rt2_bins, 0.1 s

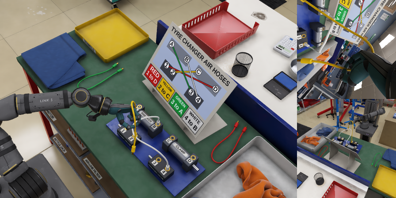R 454 -86 289, 0 -95 -32, 100 0 0, 0, tips 15 30 91, 16 45 92, 5 38 54. Base. Camera 36 -594 1315, 41 45 -80, 77 -63 4

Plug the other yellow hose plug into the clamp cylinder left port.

0 124 137 123 130 128 120 255 128 128 128 128 128 128 128 128 128 128 128 128
